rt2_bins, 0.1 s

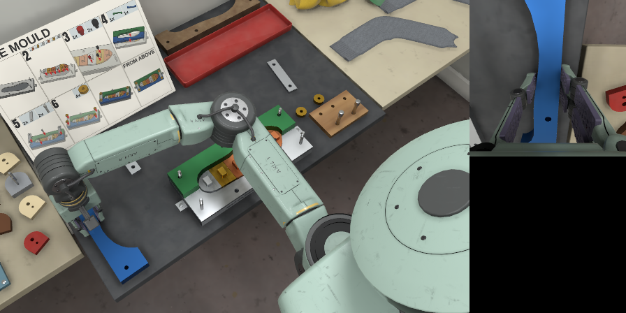R 662 327 26, 0 0 -100, -1 100 0, 34. Base. Camera 143 312 1038, 39 -31 -87, -60 -80 2

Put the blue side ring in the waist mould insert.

0 127 129 134 128 128 128 216 128 128 128
